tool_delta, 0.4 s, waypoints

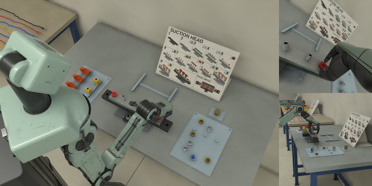R 61 1215 728, 0 100 -1, 66 1 75, 21, tips 20 29 148, 20 84 150, 8 53 90, -13 48 80. Base. Camera 1326, -3 81 59, 100 4 0

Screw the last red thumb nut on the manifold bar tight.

R506499499499500440499t500500500i500500499m500500500r500500500 B500500500
